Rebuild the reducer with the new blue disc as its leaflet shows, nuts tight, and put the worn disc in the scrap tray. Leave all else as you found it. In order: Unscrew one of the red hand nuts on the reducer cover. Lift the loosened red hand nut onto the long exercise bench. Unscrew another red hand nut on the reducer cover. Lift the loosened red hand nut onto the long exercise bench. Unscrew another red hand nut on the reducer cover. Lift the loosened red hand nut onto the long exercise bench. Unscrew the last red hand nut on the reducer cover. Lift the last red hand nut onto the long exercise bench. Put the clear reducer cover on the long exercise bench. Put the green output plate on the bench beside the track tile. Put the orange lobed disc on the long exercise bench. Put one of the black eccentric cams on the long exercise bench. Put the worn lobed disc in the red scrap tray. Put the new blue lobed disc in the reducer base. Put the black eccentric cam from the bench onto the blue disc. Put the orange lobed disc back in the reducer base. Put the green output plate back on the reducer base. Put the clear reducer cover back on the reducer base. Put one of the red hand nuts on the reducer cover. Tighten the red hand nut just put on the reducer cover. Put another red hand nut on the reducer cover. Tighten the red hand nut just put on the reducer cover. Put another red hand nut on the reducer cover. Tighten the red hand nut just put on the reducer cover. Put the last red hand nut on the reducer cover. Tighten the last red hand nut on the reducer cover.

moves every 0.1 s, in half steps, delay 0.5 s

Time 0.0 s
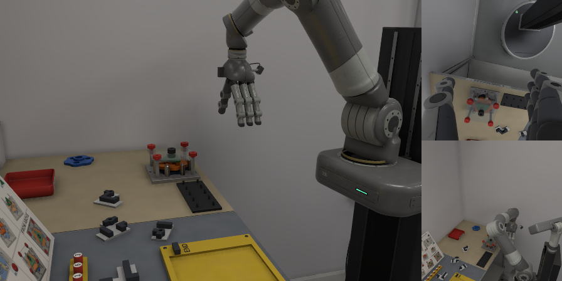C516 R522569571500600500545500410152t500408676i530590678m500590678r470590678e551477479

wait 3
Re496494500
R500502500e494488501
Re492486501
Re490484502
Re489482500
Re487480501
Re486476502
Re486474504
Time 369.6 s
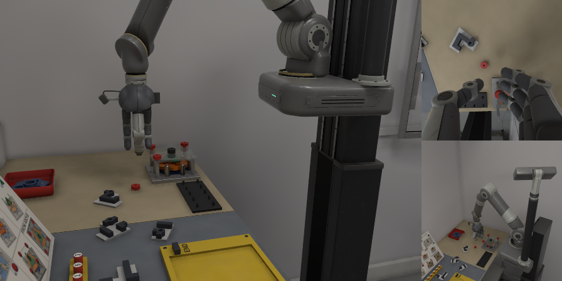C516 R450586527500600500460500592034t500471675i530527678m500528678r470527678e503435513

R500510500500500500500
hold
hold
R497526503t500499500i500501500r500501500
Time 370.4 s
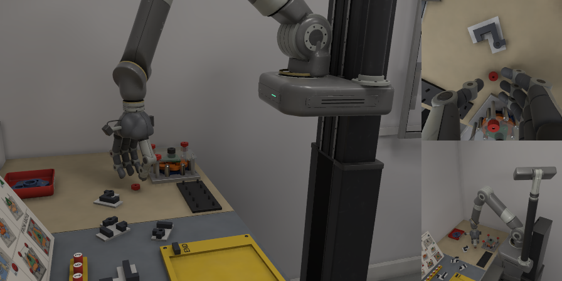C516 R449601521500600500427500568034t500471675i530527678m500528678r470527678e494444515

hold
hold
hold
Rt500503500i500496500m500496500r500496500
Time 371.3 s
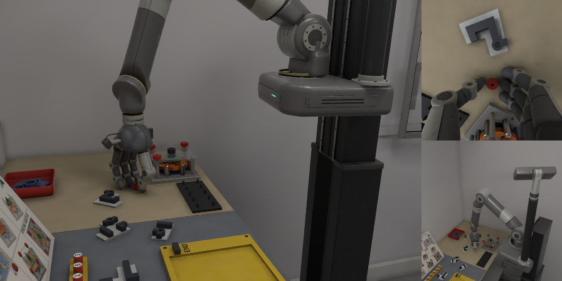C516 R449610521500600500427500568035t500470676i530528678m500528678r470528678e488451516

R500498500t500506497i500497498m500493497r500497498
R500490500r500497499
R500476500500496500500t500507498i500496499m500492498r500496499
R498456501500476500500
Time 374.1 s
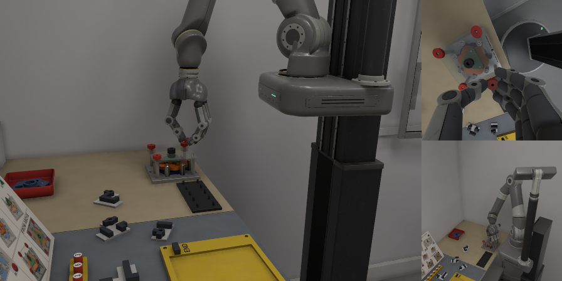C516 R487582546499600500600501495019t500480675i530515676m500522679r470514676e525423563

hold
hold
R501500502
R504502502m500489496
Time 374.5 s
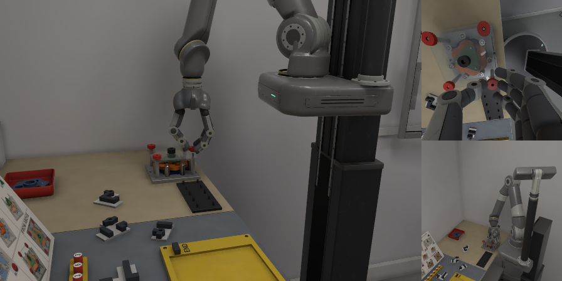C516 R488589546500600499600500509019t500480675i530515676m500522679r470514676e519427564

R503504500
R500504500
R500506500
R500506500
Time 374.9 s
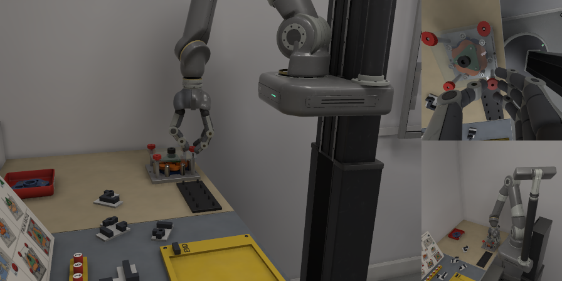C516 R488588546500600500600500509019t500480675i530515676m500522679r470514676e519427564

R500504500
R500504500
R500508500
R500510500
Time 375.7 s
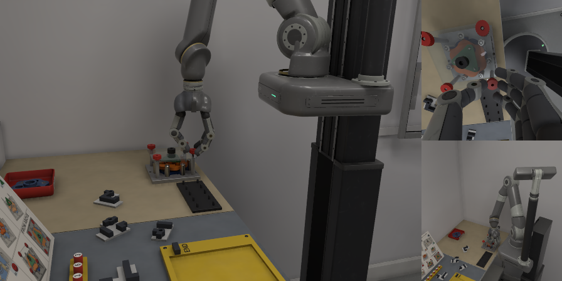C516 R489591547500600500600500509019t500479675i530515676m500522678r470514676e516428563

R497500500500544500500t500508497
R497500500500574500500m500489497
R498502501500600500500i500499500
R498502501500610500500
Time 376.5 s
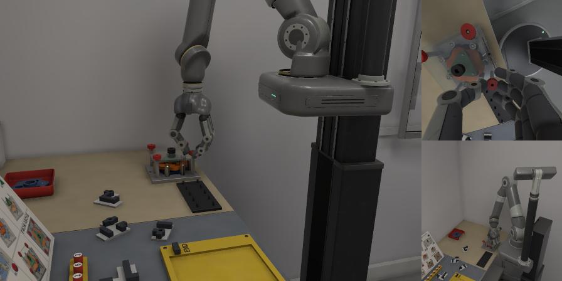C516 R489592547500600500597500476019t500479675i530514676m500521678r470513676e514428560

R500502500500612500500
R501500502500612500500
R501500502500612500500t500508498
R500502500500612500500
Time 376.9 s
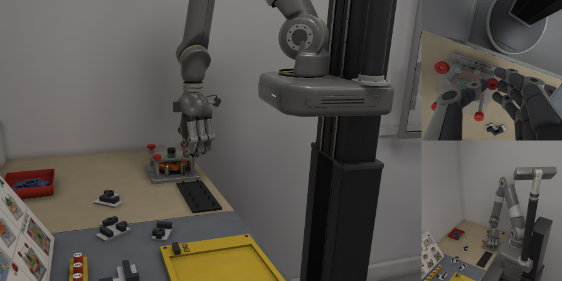C516 R489592547500600499536499407019t500479675i530513676m500522678r470513676e513427551

R502502499500610500500
R502502499502610499500
R500502500502612499500
R500502500500612500500
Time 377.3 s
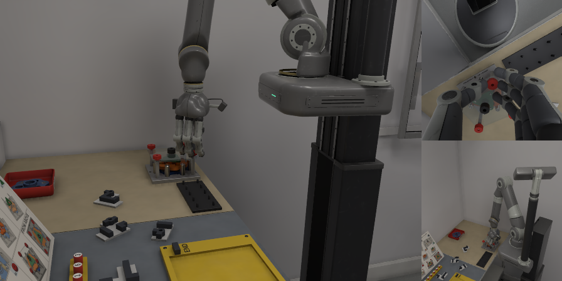C516 R489592547500600499462500408019t500480675i530513676m500522678r470513676e512426548

R500502500500612500500
R500502500500612500500
R499502498500612500500
R499502498500612500500
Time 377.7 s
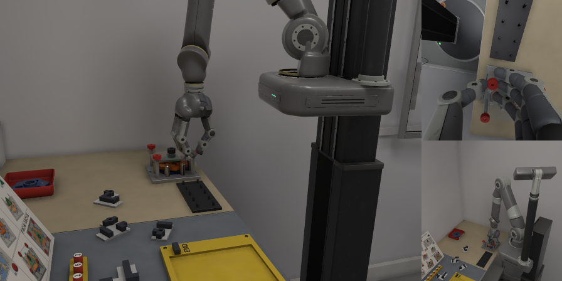C516 R489592546500600500402500479019t500480675i530513676m500522678r470513676e511426541

R499502498500612500500
R499502498500612500500
R500502500500610500500
R500502500499610498500
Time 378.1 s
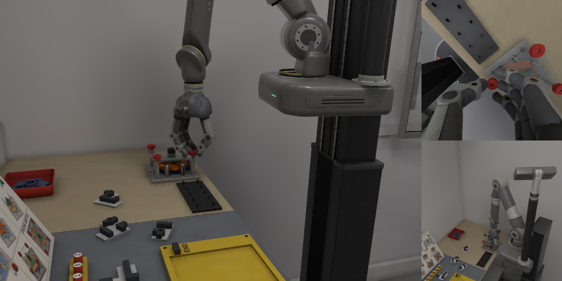C516 R489592546500600500421500561019t500479676i530513676m500521678r470513676e510427536

R498502501499612498500
R498502501500612500500e490516440
R498502501502612499500
R498502501502612499500
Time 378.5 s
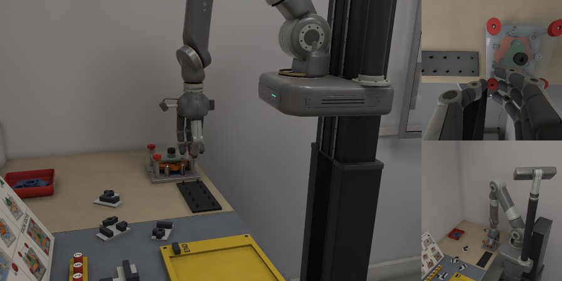C516 R489592546500600500495500600019t500479676i530513676m500521678r470513676e509428528

R498502501500612500500
R498502501500608500500t500508497i500499500m500487496r500499500
R500502500500606500500e496520459
R500502500500606500500
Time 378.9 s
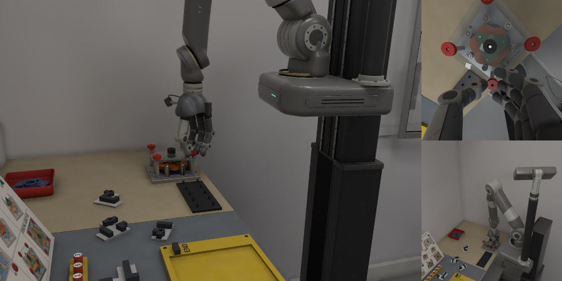C516 R489592546500600500573501569019t500479676i530513676m500521678r470513676e507431515

R501502502500606500500
R501502502500586500500
R500502500500558500500
R500502500499532498500
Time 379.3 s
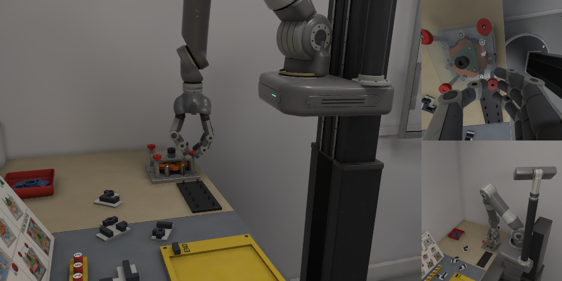C516 R489592547500600500600500491019t500480675i530513676m500522678r470513676e506435505

hold
hold
R500500500500496500500t500507498m500488497
R500500500500492500500t500503499m500495499
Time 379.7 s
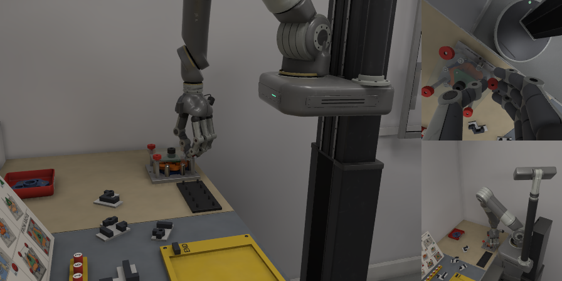C516 R489592547499600500573500432019t500480675i530512676m500522678r470512676e506438499

R500502500500484500500t500499500m500501500
R499502498500470500500t500498500i500502500m500502500r500502500
R499500498500438500500t500497500i500504500m500503500r500504500
R500500500500406500500t500496500i500505500m500503500r500505500
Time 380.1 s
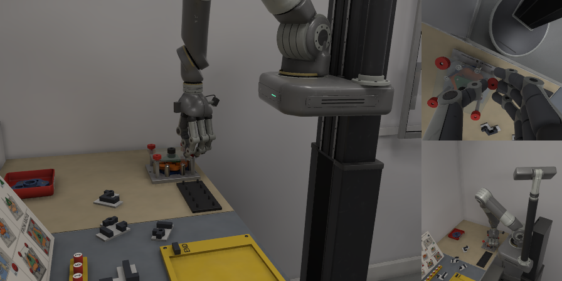C516 R489592547500600499562500422019t500480675i530512676m500522678r470512676e506439497

R502500499500394500500t500493500i500510501m500505499r500510501
R500500497500392500500t500495500i500509501m500503499r500510501
R500500497500390500500i500508501m500499499r500508501
R499500498500388500500i500504501r500504501
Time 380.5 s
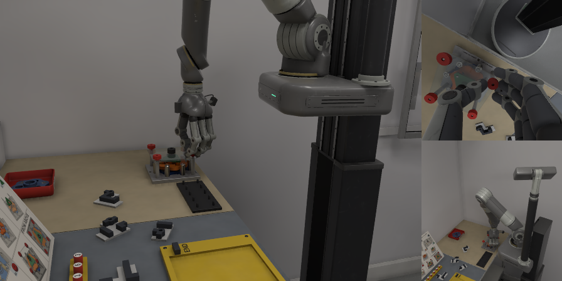C516 R489592547500600499571500430022t500479676i530512676m500524679r470512676e506438499

R502500499500388500500r500502501
R502500499500388500500i500501501
R503500500500388500500
R503500500498388501500
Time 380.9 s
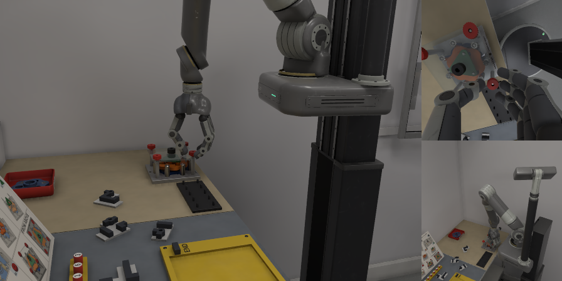C516 R489592546500600500600500499032t500473676i530521677m500528678r470521677e507434507

R502498499498388501500
R503498500500386500500
R503500500500386500500
R503500500500388500500
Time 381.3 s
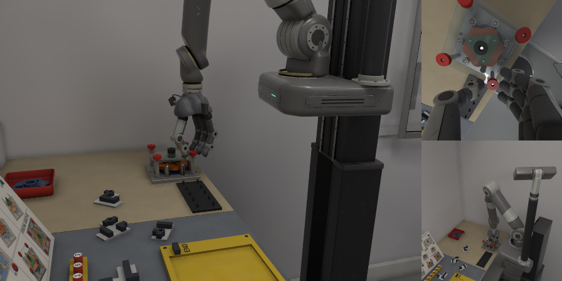C516 R489592546500600500557500582031t500472676i530526678m500526678r470526678e508430520

R501500502499388498500
R501500502499388498500
R501500502500390500500
R501500502500390500500
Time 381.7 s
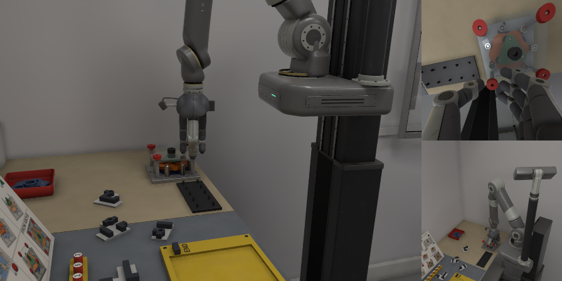C516 R489592546500600500484500599031t500472676i530526678m500526678r470526678e509427528

R500500503500388500500
R500500503500388500500
R500500503500388500500
R500500503500388500500
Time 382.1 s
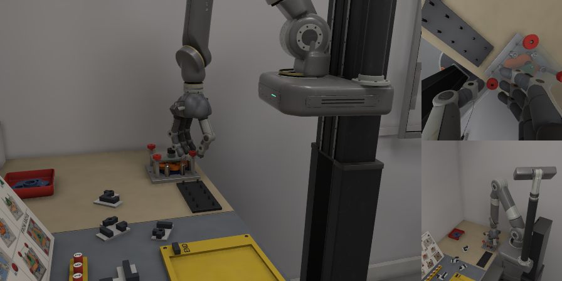C516 R489592546500600500409500542031t500472676i530526678m500526678r470526678e510427538

R498500501500388500500
R498500501500388500500
R498500501500388500500
R497500500500388500500
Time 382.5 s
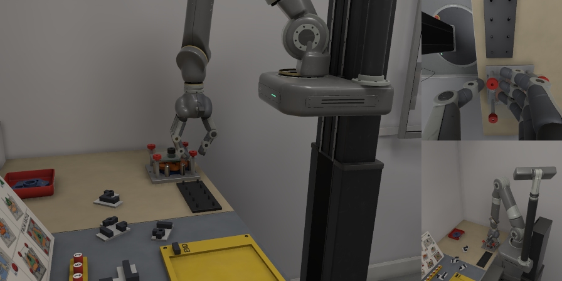C516 R489592547500600500405500468031t500472676i530526678m500526678r470526678e511426542

R497500500500388500500
R499500498500388500500
R499500498500390500500
R499500498500388500500
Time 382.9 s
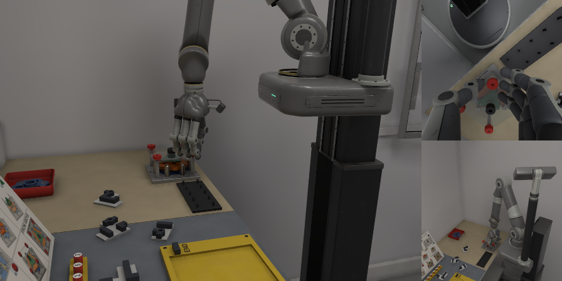C516 R489592547500600500464500407031t500472676i530526678m500526678r470526678e512427547

R499500498500388500500
R499500498500390500500
R500500500500412500500
R500500500498440501500
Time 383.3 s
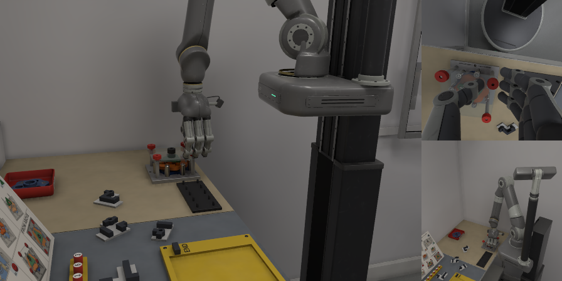C516 R489592547500600500548500412031t500472676i530526678m500526678r470526678e513427553

R499500498498468501500
hold
hold
R500500500500504500500t500502500i500497500m500498500r500498500
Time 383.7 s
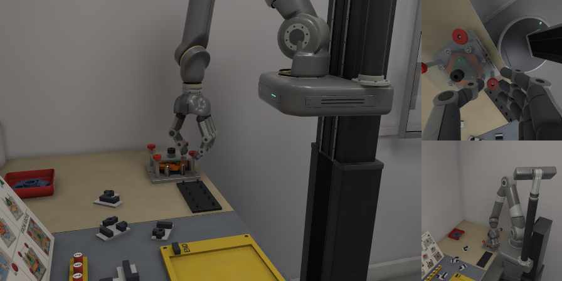C516 R489592546500600500598500480031t500472676i530526678m500526678r470526678e514428560

R501500502500506500500t500511500i500489500m500490500r500489500
R500498500500506500500t500512500i500488500m500489500r500488500
R500498500500510500500t500500499i500500499m500501500r500501500
R500500500500528500500t500499498i500503499m500500498r500504499
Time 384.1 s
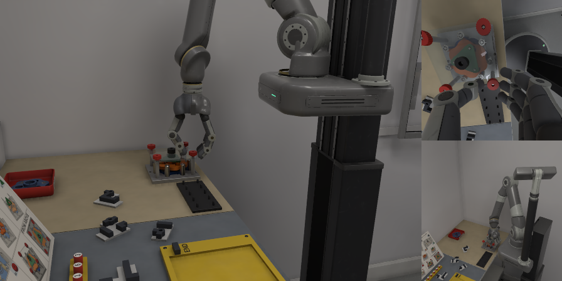C516 R488592546500600500600500509031t500472676i530526678m500526678r470526678e515429563

R500502500500550500500t500503497i500502499m500497498r500503499
R500500500500578500500t500508497i500498499m500495498r500498498
R501500502500600500500r500497499
R501500502500610500500t500508498i500496499m500493498r500496499
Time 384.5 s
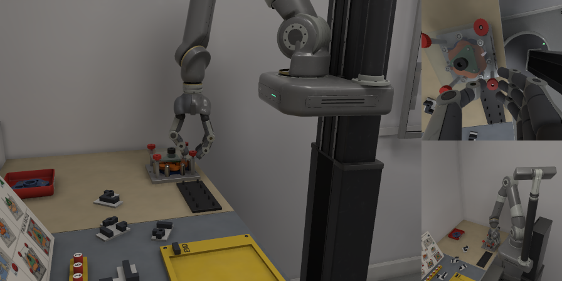C516 R489592546500600500600500505021t500479676i530516678m500523679r470517678e515429563

R501498502502612499500
R503500500502610499500i500497499r500497500
R502500499500610500500m500492498
R502500499500610500500t500507498i500498500m500491498r500498500
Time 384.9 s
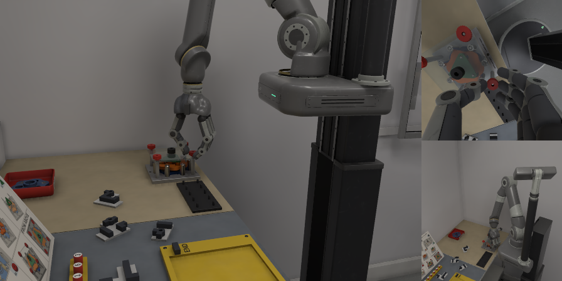C516 R489592547500600500595500468021t500479674i530519677m500523678r470520677e514428560

R502500499500610500500
R502500499500610500500
R502500499500610500500t500508497i500499500r500499500
R502500499500610500500i500499500m500491498
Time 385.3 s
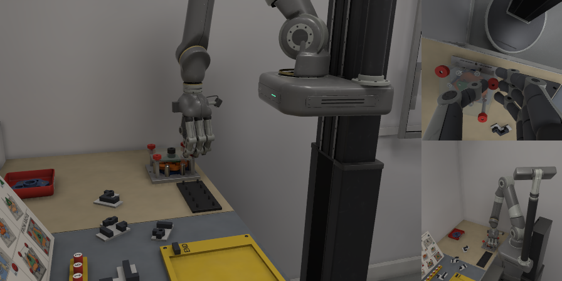C516 R489592547500600500529500404020t500481674i530515676m500524678r470516676e512427551

R499500498500610500500r500499500
R499500498500610500500
R499500498500610500500t500509497i500499500
R499500498500610500500
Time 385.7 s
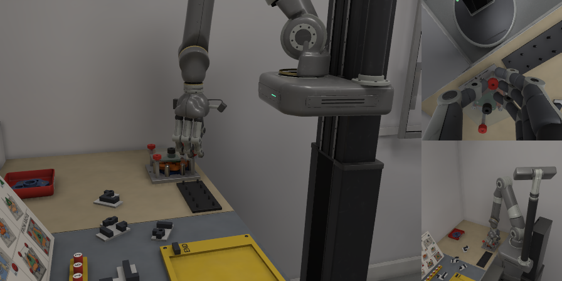C516 R489592547500600500456500410019t500480675i530514676m500523678r470515676e512427547

R499500498500610500500e495502473
R497500500500610500500m500490497r500499500
R497500500500610500500
R497500500500610500500
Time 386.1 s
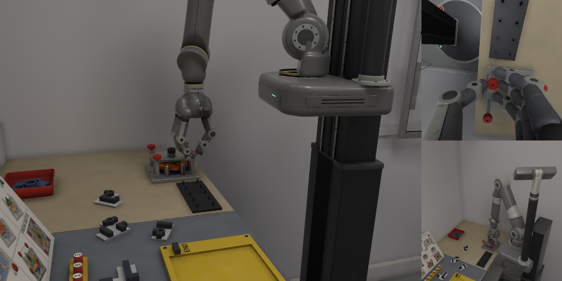C516 R490592547500600500403500474019t500480675i530513676m500523678r470514676e511426542

R497500500500610500500
R498502501500610500500
R498502501500610500500
R498500501502610499500
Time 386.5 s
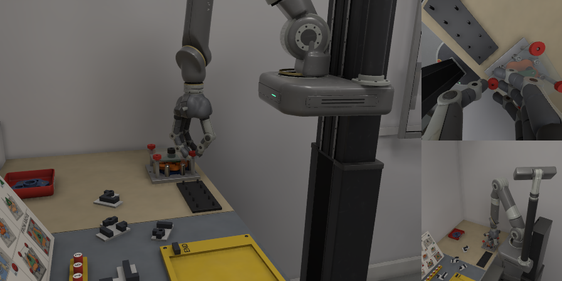C516 R490592546500600500424501565019t500480675i530512676m500523679r470513676e510427535

R498500501502610499500
R498500501500608500500
R500500503500610500500
R500500503502610499500
